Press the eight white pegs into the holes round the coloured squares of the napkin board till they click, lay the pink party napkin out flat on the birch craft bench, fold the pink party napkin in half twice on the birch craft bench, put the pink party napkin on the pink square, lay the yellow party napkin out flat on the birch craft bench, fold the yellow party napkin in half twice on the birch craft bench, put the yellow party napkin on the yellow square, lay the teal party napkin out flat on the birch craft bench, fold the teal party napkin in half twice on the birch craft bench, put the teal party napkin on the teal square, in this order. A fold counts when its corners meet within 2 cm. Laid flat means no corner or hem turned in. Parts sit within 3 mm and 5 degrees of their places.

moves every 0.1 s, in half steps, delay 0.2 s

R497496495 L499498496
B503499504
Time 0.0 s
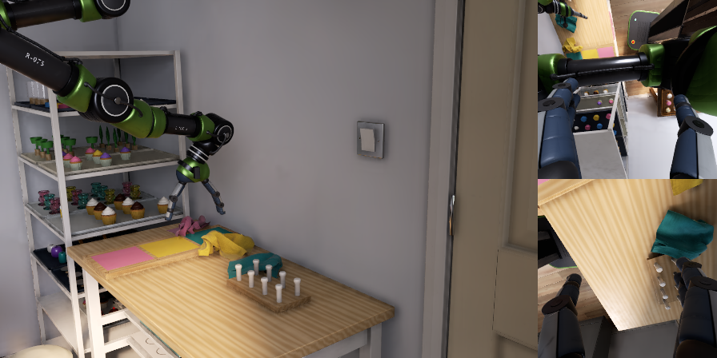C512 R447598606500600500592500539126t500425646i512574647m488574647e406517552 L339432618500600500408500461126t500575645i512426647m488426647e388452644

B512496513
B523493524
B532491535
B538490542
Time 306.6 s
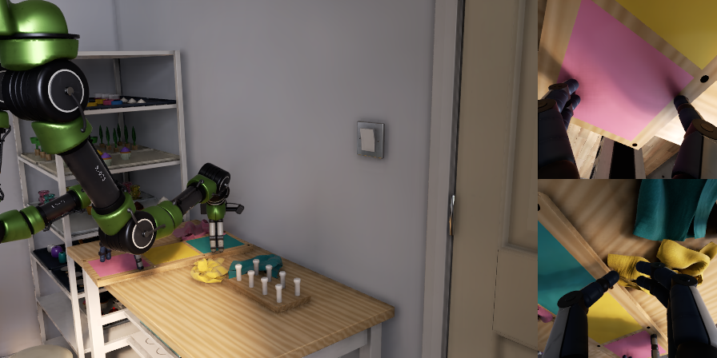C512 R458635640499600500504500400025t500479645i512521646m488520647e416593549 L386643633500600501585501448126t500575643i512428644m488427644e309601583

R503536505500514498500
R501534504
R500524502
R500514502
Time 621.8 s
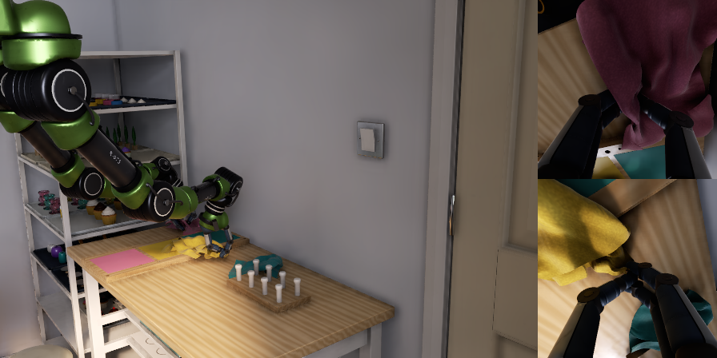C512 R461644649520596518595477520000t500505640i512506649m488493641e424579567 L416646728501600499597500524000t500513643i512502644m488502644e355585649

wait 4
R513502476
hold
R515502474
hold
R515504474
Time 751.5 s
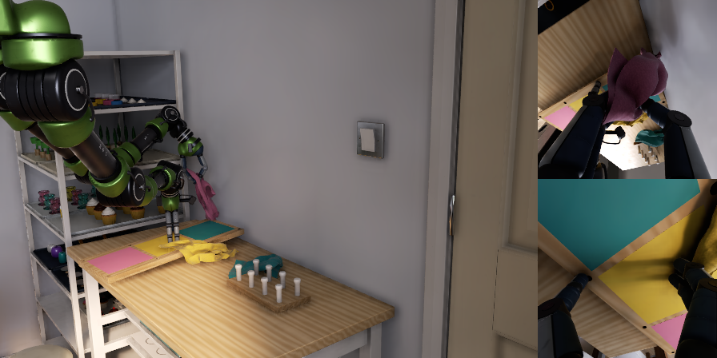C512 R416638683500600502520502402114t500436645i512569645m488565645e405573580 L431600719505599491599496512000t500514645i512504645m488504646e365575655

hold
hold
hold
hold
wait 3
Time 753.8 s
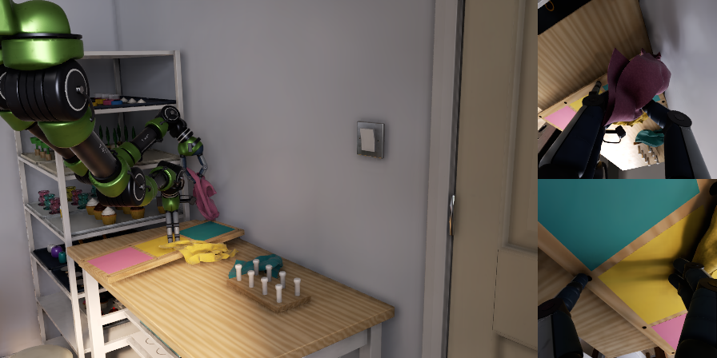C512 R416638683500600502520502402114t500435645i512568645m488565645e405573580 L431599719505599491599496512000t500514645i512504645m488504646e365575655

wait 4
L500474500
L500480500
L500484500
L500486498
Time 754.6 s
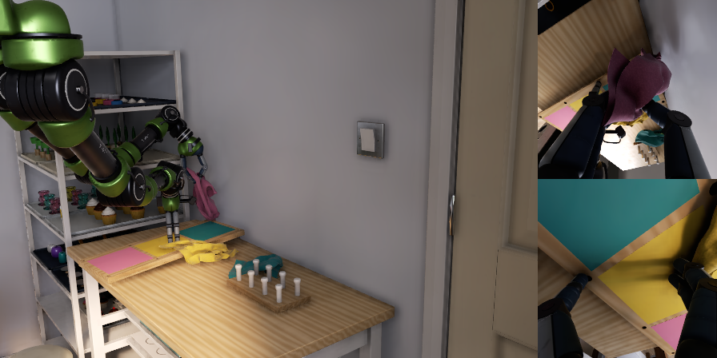C512 R416639683500600502520502402114t500435645i512568645m488565645e405573580 L431600719505599491599496512000t500514645i512504645m488504646e365575655

L498488498
R503538482 L498488498
R503538482 L498490498
R503536482 L498490498
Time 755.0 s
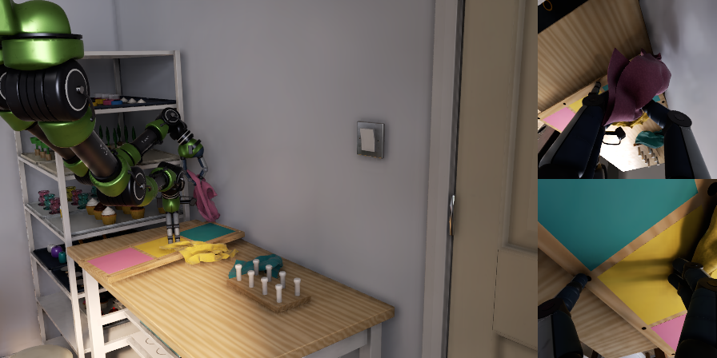C512 R416640683500600501520501402114t500435645i512568645m488564645e405573580 L431602719505599491599496512000t500514645i512504645m488504646e364576655

R503536482 L498490498
R503536482 L498490498
R503536482 L498492498
R502536482 L498494498
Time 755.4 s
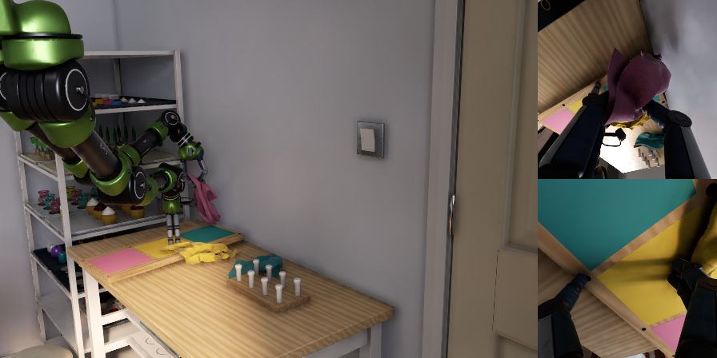C512 R416641683500600500520500402114t500434645i512567645m488564645e405572581 L431604719506599491599496512000t500514645i512504645m488504646e364577654

R501536484 L500494500
R501536484 L500494500
R501536484t500503501i500496501 L500494500
R502536482 L498496498
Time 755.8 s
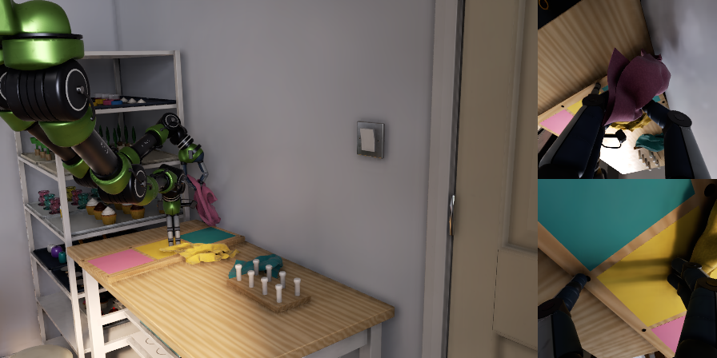C512 R416642683500600499520499402114t500434645i512567646m488564645e405571581 L431606720506599491599496512000t500514645i512504645m488504646e364577654

R502540482 L498500498
L500504498
R502542482 L500506500
L500508500
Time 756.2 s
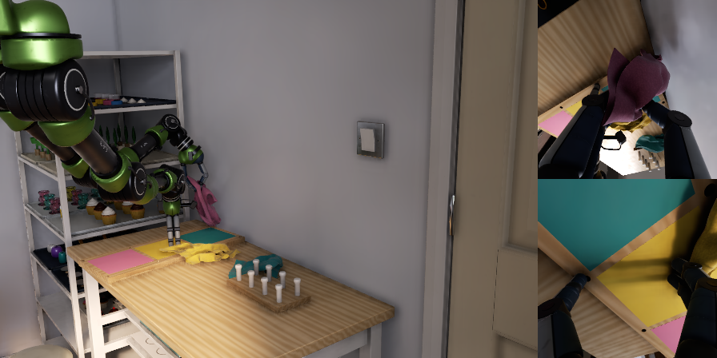C512 R416642683500600500520499402115t500434645i512567645m488564645e405570582 L431607719506599491599495512000t500514645i512504645m488504646e363577654

L500510500
R501544484 L500514500
L500514500
L500516500
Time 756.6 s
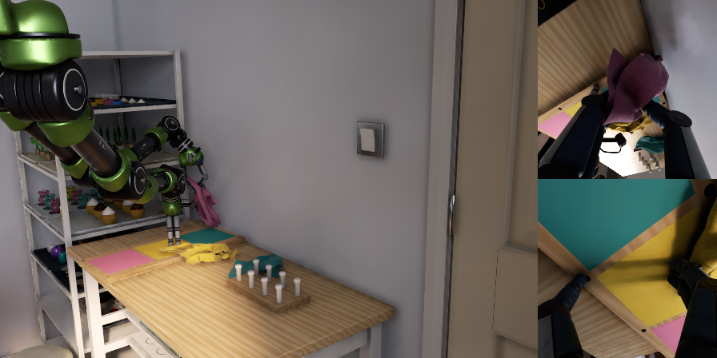C512 R416642683500600499520499402115t500433645i512567645m488564645e405570583 L431608719507599492599494512000t500514644i512504645m488503645e363577654

R502544482 L500516500
L500516500
L500512500
hold
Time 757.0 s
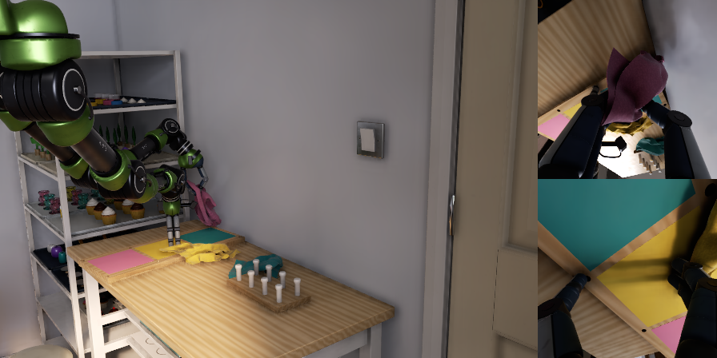C512 R416642683500600500520500402115t500434645i512567645m488564645e405569583 L430611719507599491599494512000t500513644i512504645m488503645e363578653

hold
hold
hold
L502500498
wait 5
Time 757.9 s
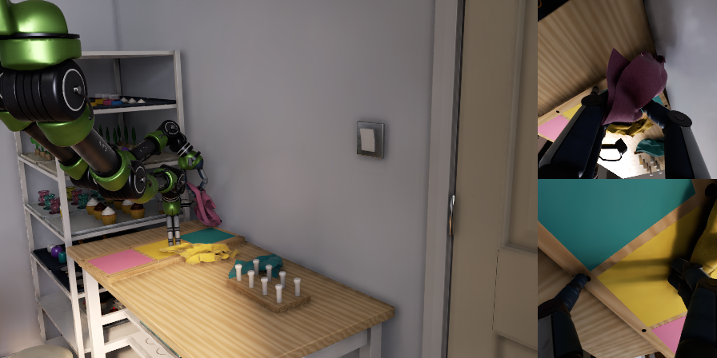C512 R416642683500600500520500402115t500434645i512567645m488564645e405569583 L430612719507599491599494512000t500513644i512504645m488503645e363578653

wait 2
L498502500
L494504499502502502500
L491506496
L489506496502504502500
L489506496502504500500
L489506496502504500500
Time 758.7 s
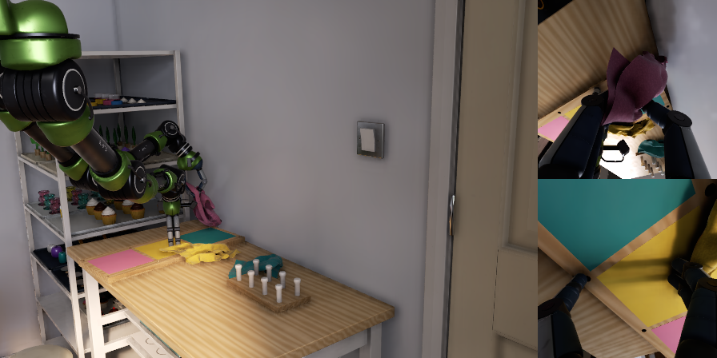C512 R416642683500600500520500402115t500434645i512567645m488564645e406569583 L429613719506600492599495511000t500513644i512504645m488503645e362579652

L489506494
L489506494500504502500
L489506494502504502500
L489504496502504500500
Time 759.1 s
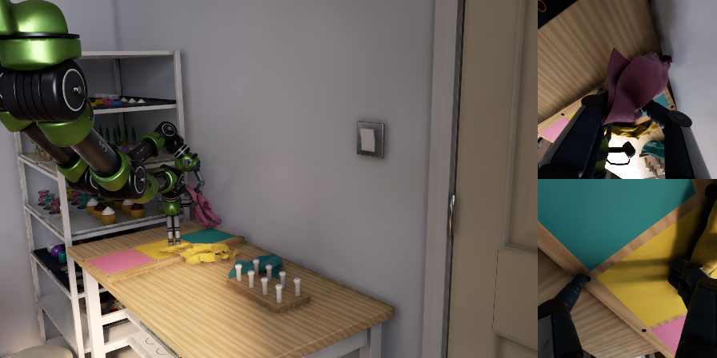C512 R416642683500600500520500402115t500434645i512567645m488564645e406569583 L427613718505600493600495509000t500513644i512504645m488503645e361580651

L489506494502504500500
L489506494
L489506494502504502500
L491506494502504502500
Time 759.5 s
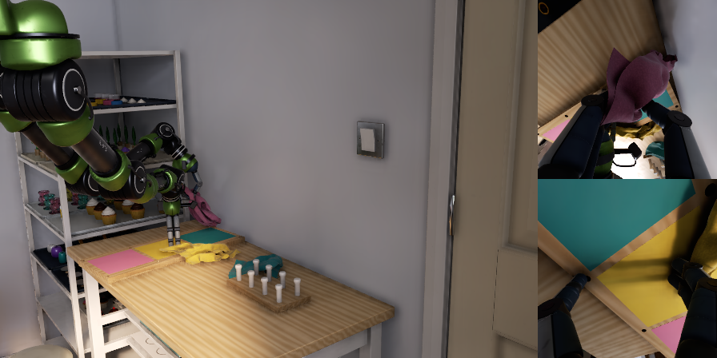C512 R416642683500600500520500402115t500434645i512567645m488564645e406569583 L425614717505600494600495506000t500513644i512504645m488503645e360582650

L491506494
L491506494502504500500
L489506492502506500500
L489506492502508502500
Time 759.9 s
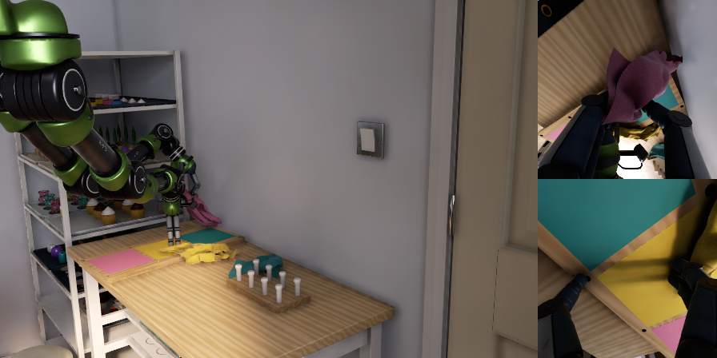C512 R416642683500600500520500402115t500434645i512567645m488564645e406569583 L423615716504600494600496504000t500513644i512504645m488503645e359583649

L489506492502508502500
L491506492502508502500
L491508492502508502500
L492508490504508503500
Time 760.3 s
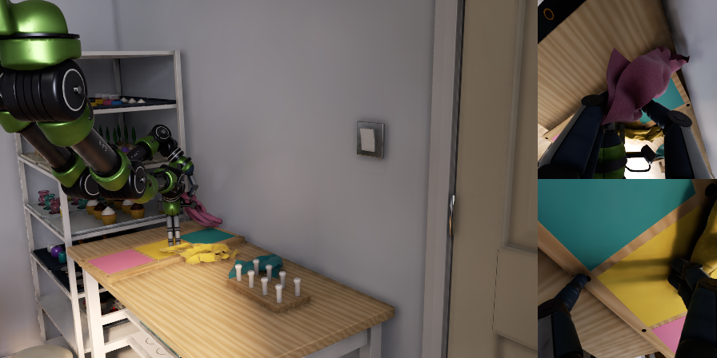C512 R416642683500600500520500402115t500434645i512567645m488564645e406569583 L421616715503600495600497500000t500513644i512504645m488503645e357584648

L490508490504508503500
L492508490504510503500
L492506490502510502500
L492506490502510502500
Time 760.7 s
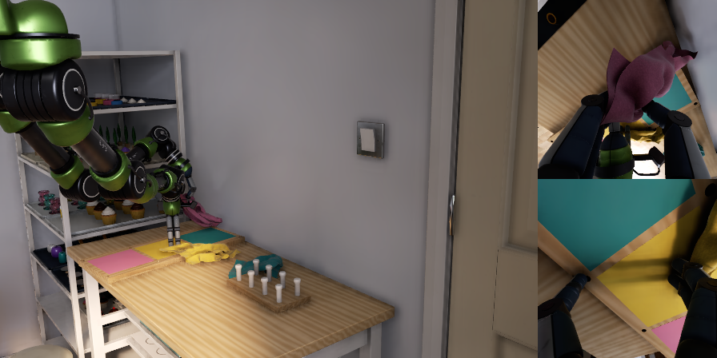C512 R416642683500600500520500402115t500434645i512567645m488564645e406569583 L419617713502600497600498495000t500513644i512504645m488503645e357586646

L492506490504508501500
L490506490504508503500
L490506490504508503500
L492506490502508502500
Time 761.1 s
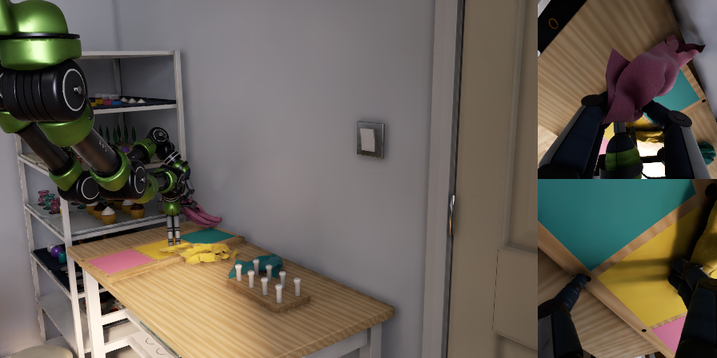C512 R416642683500600500520500402115t500434645i512567645m488564645e405569583 L418619712501600499599499490000t500513644i512504645m488503645e356587645

hold
L497500495
hold
hold
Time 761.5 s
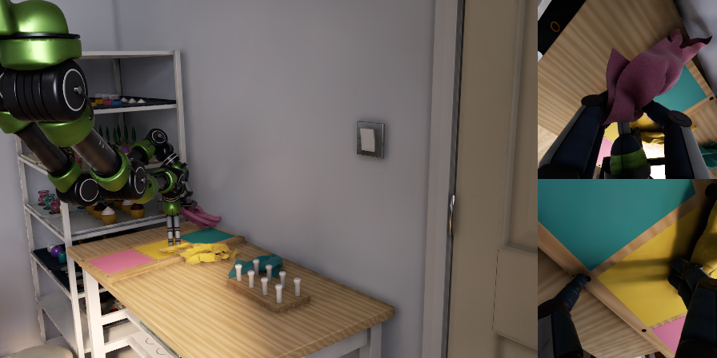C512 R416642683500600500520500402115t500434645i512567645m488564645e405569583 L417620711500600500599500486000t500513644i512504645m488503645e355588644

L500500500
hold
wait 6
L496506507500498500500
L493518515500496500500
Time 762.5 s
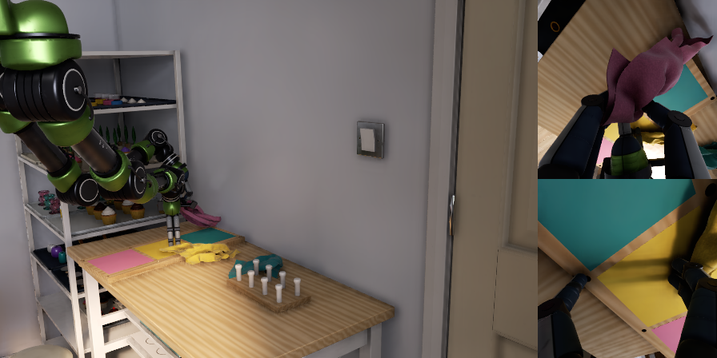C512 R416642683500600500520500402115t500434645i512567645m488564645e405570583 L416620711500600500599500486000t500513644i512504645m488503645e355588643

L489532526500492500500
L487544534500490500500
L485550536500488500500
L481554533500486500500
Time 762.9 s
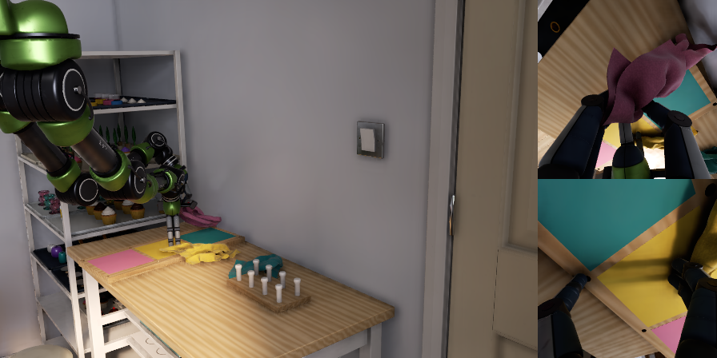C512 R416642683500600500520500402115t500434645i512567645m488564645e405569583 L415623713500600500599500489000t500513644i512504645m488503645e354588644

R502546482 L478556526500486500500
L475554522500486500500
L476546516500486500500
L481536513502490500500
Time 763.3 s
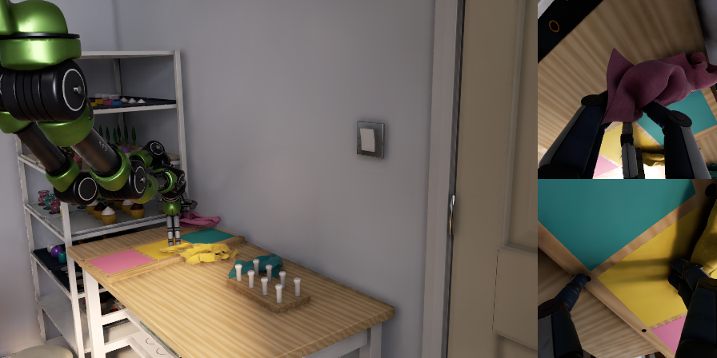C512 R416642683500600500520500402115t500434645i512567645m488564645e406569583 L412632719500600499600500496000t500513644i512504645m488503645e353588645

L488522508502494500500
hold
hold
hold
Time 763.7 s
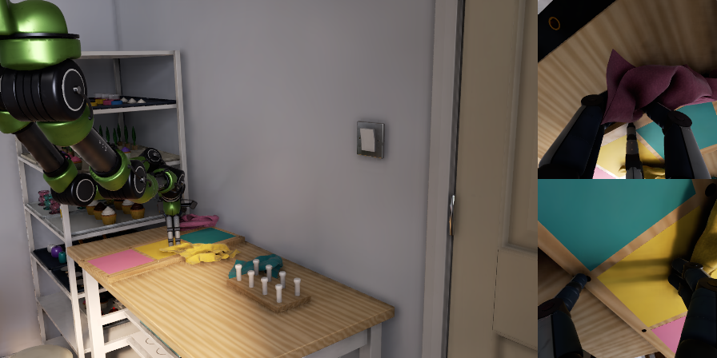C512 R416642683500600500520500402115t500434645i512567645m488564645e406569583 L409638721500600500600500502000t500513644i512504645m488503645e351588645

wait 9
Lt500476487i500515491m500515490
Lt500501500i500486503m500486502
Lt500534503i500457505m500457504
Lt500543503i500442502m500442502
Lt500544500i500450499m500450499
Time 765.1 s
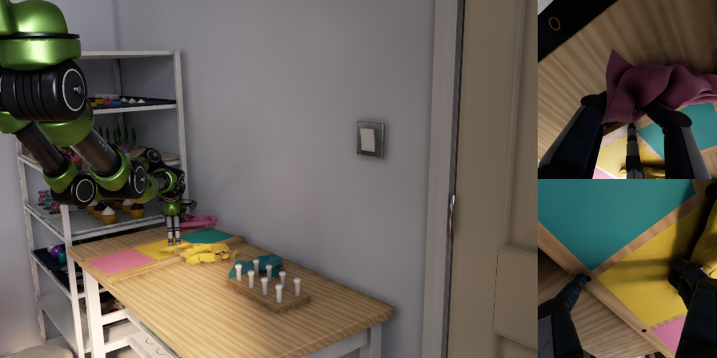C512 R416642683500600500520500402115t500434645i512567645m488564645e406569583 L408638721500600500600500502000t500513644i512502645m488502645e351589645

L502502498t500523498
hold
hold
hold
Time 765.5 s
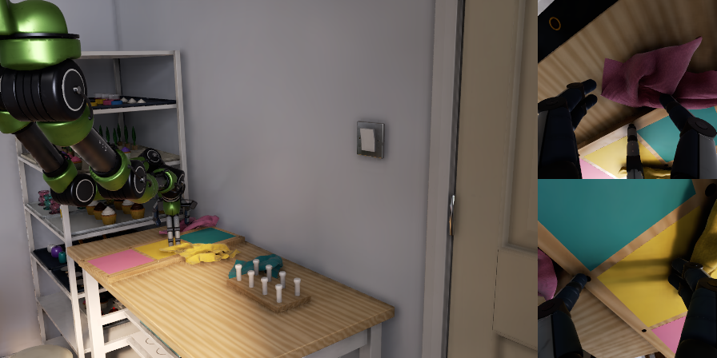C512 R416642683500600500520500402115t500434645i512567645m488564645e406569583 L408638721500600500600500502094t500557646i512447648m488446647e351589645

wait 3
L502490500500498500500
L506472499
L516452499500496500500
L528434502500492498500
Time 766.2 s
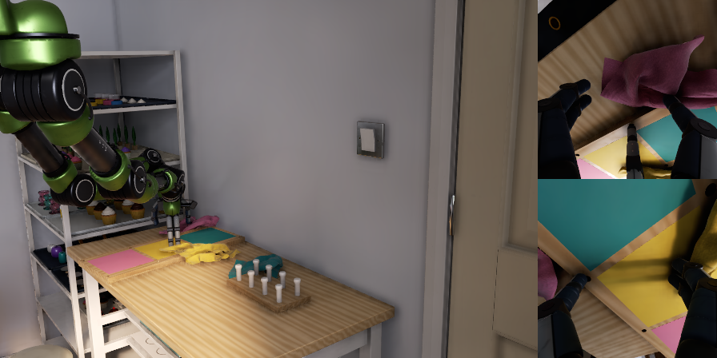C512 R416642683500600500520500402115t500434645i512567645m488564645e406569583 L408638720500600500600500502100t500559646i512442647m488442646e351589644

L547434511505490497500
L563444523507486493500
L577464532512486492500
L584486537512488490500
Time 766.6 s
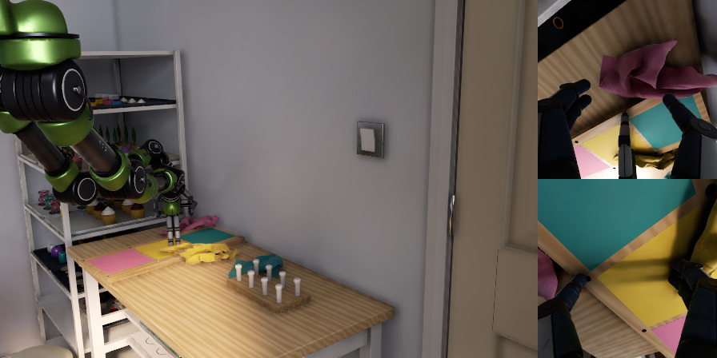C512 R416642683500600500520500402115t500434645i512567645m488564645e406569583 L412628721501600501600499506100t500559646i512442647m488442646e353587646

L581500534512490492500
L568506530512492492500
L549508520
hold
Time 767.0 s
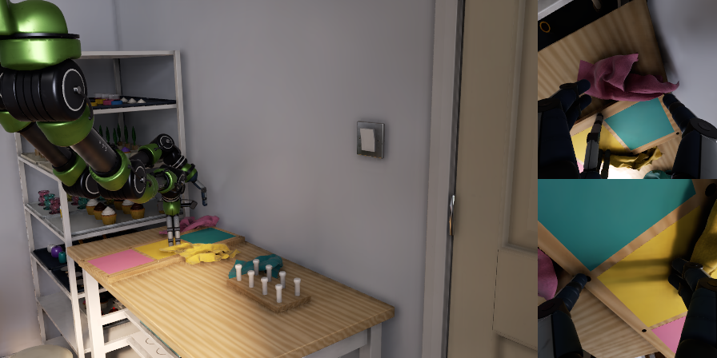C512 R416642683500600500520500402115t500434645i512567645m488564645e406569583 L425624727505600507599494513100t500559646i512442647m488442646e359583649

L511504504
hold
hold
hold
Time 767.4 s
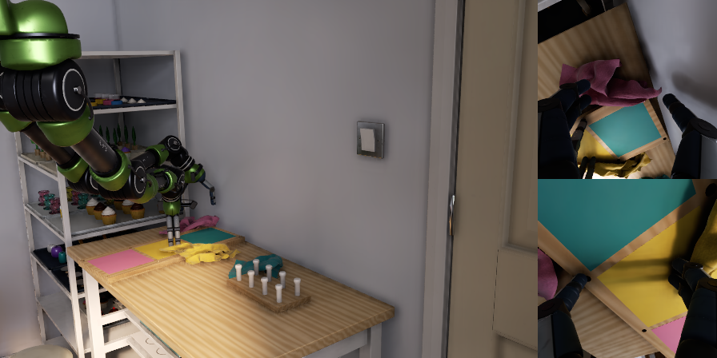C512 R416642683500600500520500402115t500434645i512567645m488564645e406569583 L431625730507599511598491515100t500559646i512442647m488442646e362581650

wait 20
L503502496500506500500t500496500i500505500m500506500
L504502493500514502500
L502504488499524504500t500496500i500505500m500506501
L501504486499528504500t500496500i500504500
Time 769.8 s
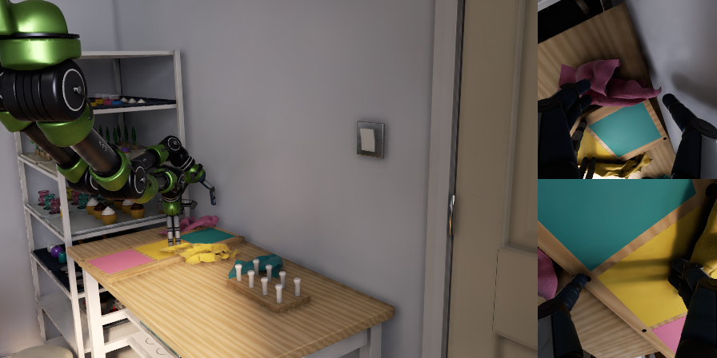C512 R416642683500600500520500402115t500434645i512567645m488564645e406569583 L431625729508599511599491513096t500558646i512444647m488444646e362581650

L499506484499532504500t500499500i500501500
L499506484499534504500t500491500i500507500m500508500
L501508484499534504500t500497500i500501500m500501500
L501510484499534506500t500491500i500508500m500506500
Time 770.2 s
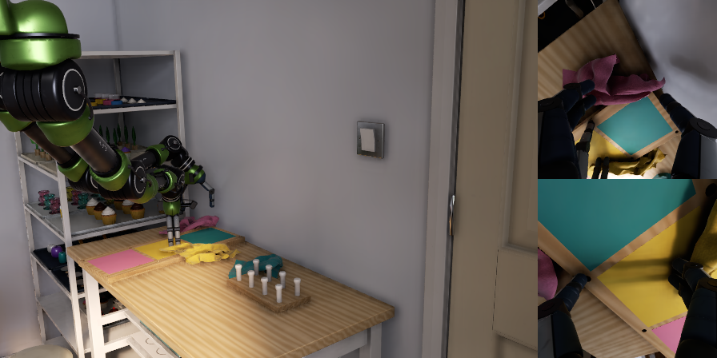C512 R416642683500600500520500402115t500434645i512567645m488564645e406569583 L431625727507599510600493497089t500554646i512448646m488449647e362580651

L501510484499534506500t500502500i500499500m500497500
L501512484499534506500i500498500
L501516484499534504500
L501524484499534504500
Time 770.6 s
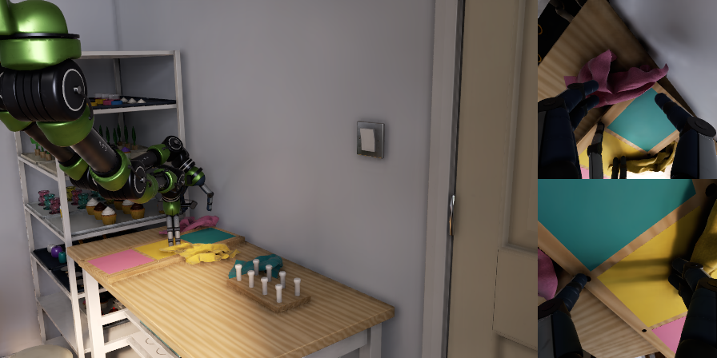C512 R416642683500600500520500402115t500434645i512567645m488564645e406569583 L431627724506599508597496477079t500549646i512453647m488452647e363579652

L499540485499534504500
L498552487499532504500
L498552491499528504500
L499542494499520504500
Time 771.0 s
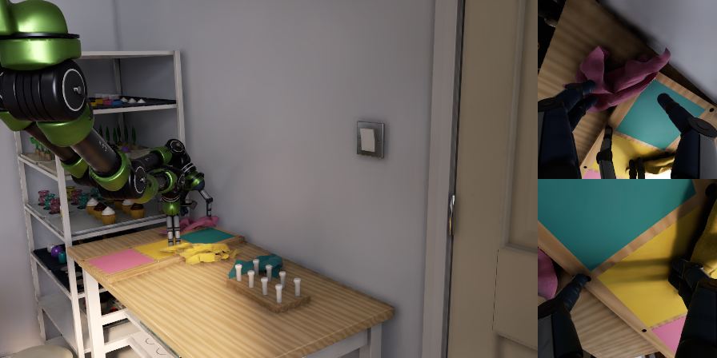C512 R416642683500600500520500402115t500434645i512567645m488565645e406569583 L431632721505600507591498458085t500552646i512450647m488450647e364577654

L499526496500512502500
hold
hold
hold
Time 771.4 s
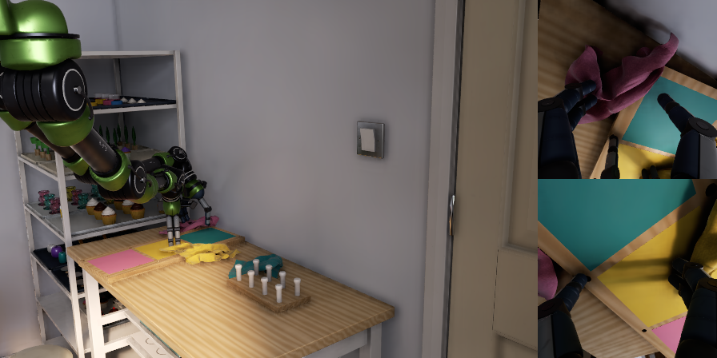C512 R416642683500600500520500402115t500434645i512567645m488565645e406569583 L430638720504600506586500448085t500552646i512450647m488450647e365575655

L502502500
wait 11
L502506498
L502508498
L502510498
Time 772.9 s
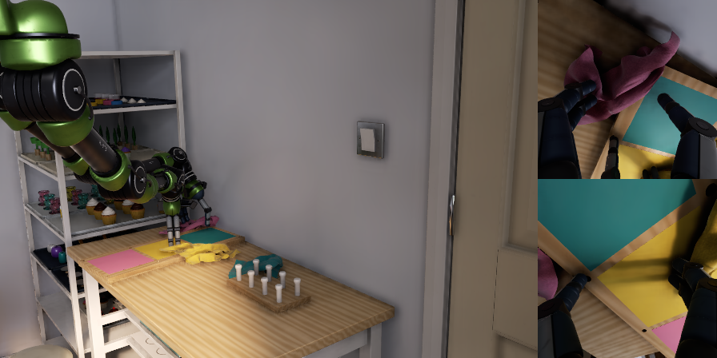C512 R416642683500600500520500402115t500434645i512568645m488565645e406569583 L430638720504600506585500448085t500552646i512450647m488450647e365575655

L502510500
L502510500
L500510500
L500510498
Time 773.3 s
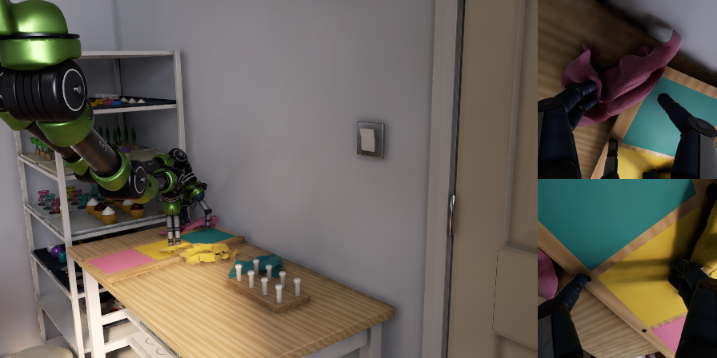C512 R416642683500600500520500402115t500434645i512568645m488565645e406569583 L431640720504600506585500448085t500552646i512450647m488450647e365575655

L500510500
L500510500
L500508500
hold
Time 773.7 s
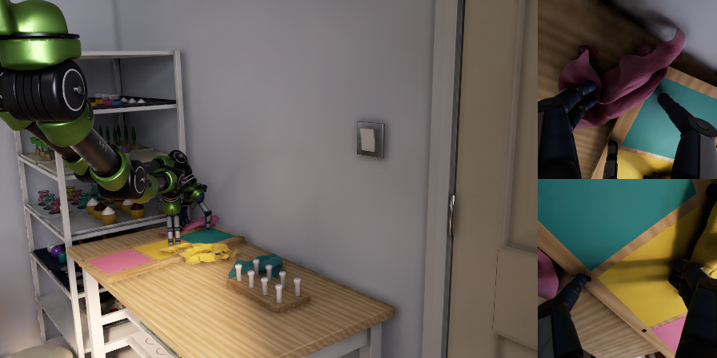C512 R416642683500600500520500402115t500434645i512568645m488565645e406569583 L430641720504600506585500448085t500552646i512450647m488450647e365575656

hold
L502504500t500496500i500504500m500503500
L502504500500500502500i500505500m500504500
Li500505500
Lt500495500i500505500m500504500
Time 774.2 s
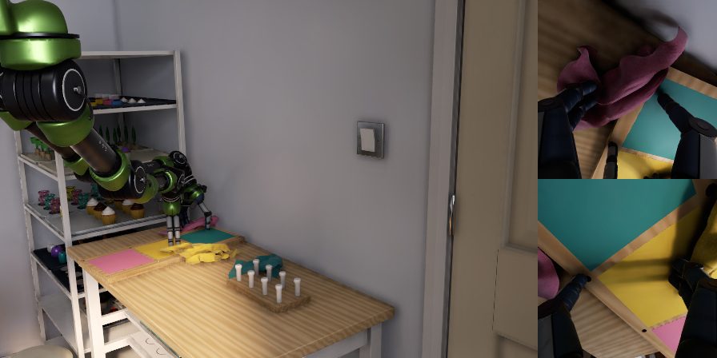C512 R416642683500600500520500402115t500434645i512568645m488565645e406569583 L430642720504600506585499448083t500551646i512451646m488451647e365575656

Lt500495500i500505500m500504500
Lt500495500i500505500m500504500
Lt500495500i500505500m500505500
Lt500495500i500505500m500505500
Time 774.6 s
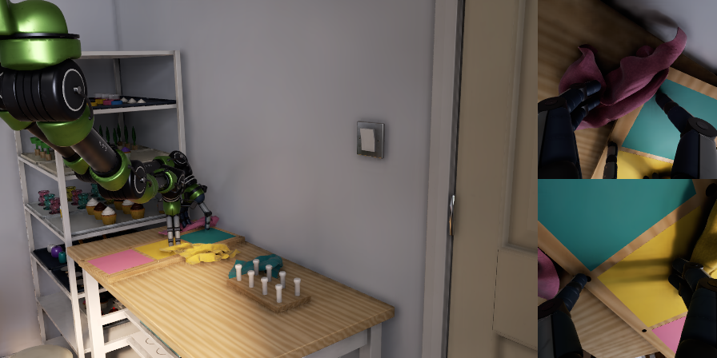C512 R416642683500600500520500402115t500434645i512568645m488565645e406569583 L431642720504600506585499448075t500548645i512457646m488455647e365574656

Lt500495500i500505500m500505500
Lt500495500i500505500m500505500
Lt500494500i500505500m500505500
Li500505500m500505500
